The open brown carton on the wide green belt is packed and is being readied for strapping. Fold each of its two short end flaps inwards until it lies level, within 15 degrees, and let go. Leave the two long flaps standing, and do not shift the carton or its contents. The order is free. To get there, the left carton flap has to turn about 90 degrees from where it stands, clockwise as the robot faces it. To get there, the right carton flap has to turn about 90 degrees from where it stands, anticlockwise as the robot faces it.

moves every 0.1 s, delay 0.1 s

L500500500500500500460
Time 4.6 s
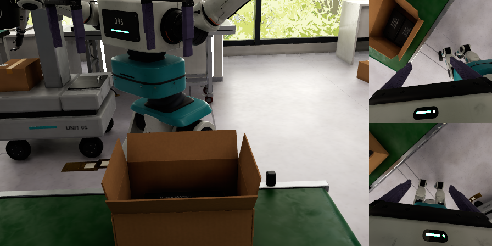C524 R414558522500600500429500570128e371521576 L489555488500600500429500570128e559505511

L504503495499498500460
L511507487498496501460
L519512478496492502500
L526516471494489502460e518523505
L530519466493488502460e517513518
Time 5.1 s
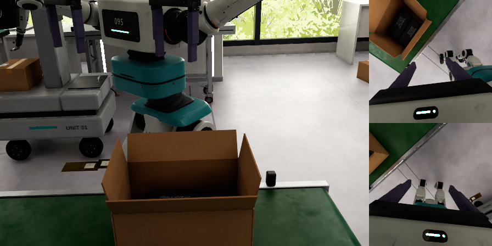C524 R414558522500600500429500570128e371521576 L495559481498600496423501563090e563511511

L532520464493487502460e515509522
L534520463492486502460e513510520
L534520461492486502460e511509517
L534520461492486502479
L534520462492486502500
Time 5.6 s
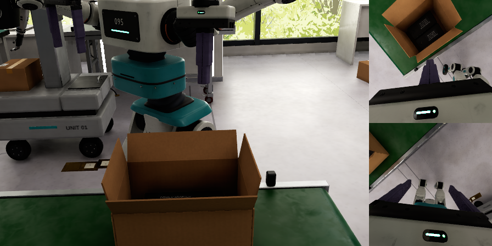C524 R414558522500600500429500570128e371521576 L514571459495598481408503540000e572519521

L535520462492486502500
L535520462492486501500
L535519461492486501500
L535519461492486502500
L533518465493487502500
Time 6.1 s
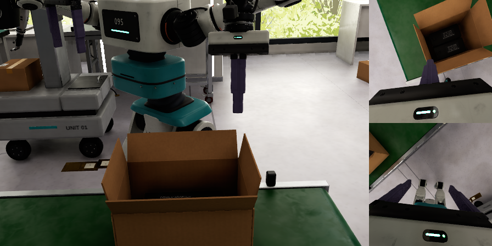C524 R414558522500600500429500570128e371521576 L532582438497595467401502515000e574522523

L529516469493489502500
L523512475494491501500
L517508482496493501500
L510505490497496500500
L504502496
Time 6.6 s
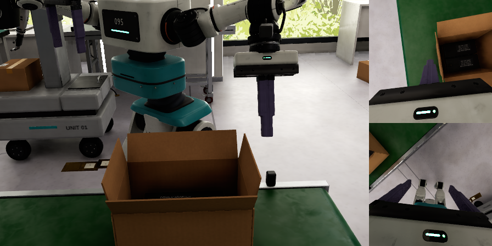C524 R414558522500600500429500570128e371521576 L543588426500592460400500500000e574523522

hold
hold
L500501499
L499508495
L497517491
L493522489
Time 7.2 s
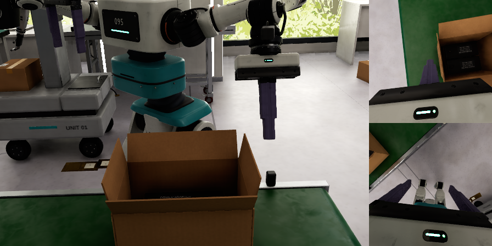C524 R414557523500600500429500570128e371521576 L543591424500591459400500500000e574525519

L488521489
L481514492
L475507496
L473505499
L474506500
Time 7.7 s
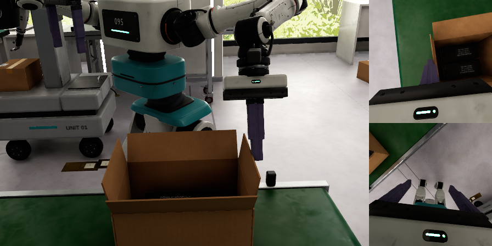C524 R414558522500600500429500570128e371521576 L535599420500591459400500500000e571527513

L478510500
L481513500
L486515500
L490515499
L494512500
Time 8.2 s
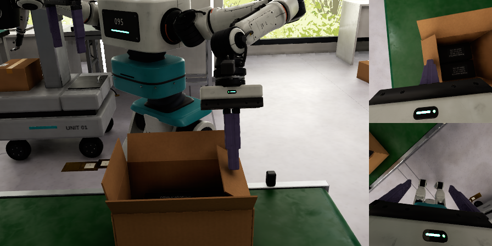C524 R414558522500600500429500570128e371521576 L523605420501591459400500500000e569530505

L496510500
L498507500
L499505500
L500503500
hold
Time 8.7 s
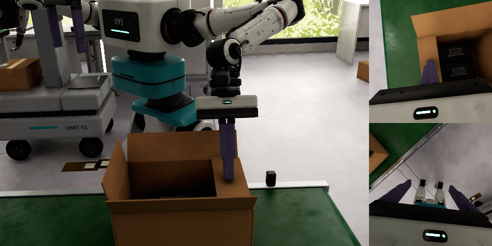C524 R414558522500600500429500570128e371521576 L522609420500591459400500500000e568531504

hold
L496489500
L489478500
L476473500
L464474499
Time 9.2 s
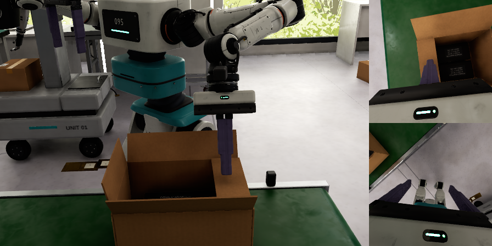C524 R414558522500600500429500570128e371521576 L518603420500591459400500500000e567533502

L455478498
L450483498
L448485499
L448485499
L447485498e449539464
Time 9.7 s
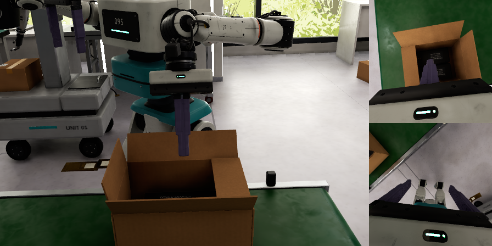C524 R414558522500600500429500570128e371521576 L492593420500591459400500500000e551553483

L447486498e446525469
L448489499e446517475
L449493500500500500500e451508481
L449497499e456496485
L453501499e463492489
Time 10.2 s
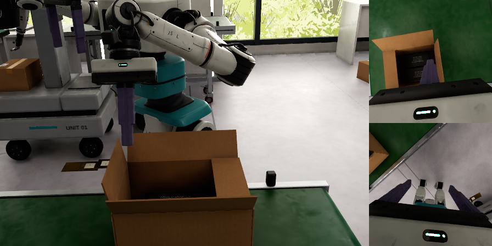C524 R414558522500600500429500570128e371521576 L466587420500592460400500500000e527561472

L466514499e477500495
L482526499
L502528500
L517523500
L526513500
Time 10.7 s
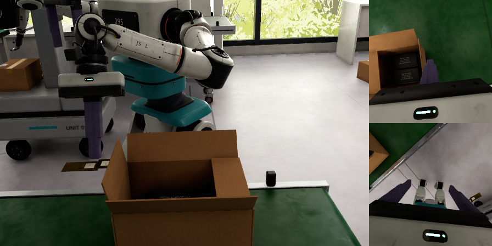C524 R414558522500600500429500570128e371521576 L452595420501592460400501499000e518562470

L529507501
L528507501
L525512501
L520515500
L515517500
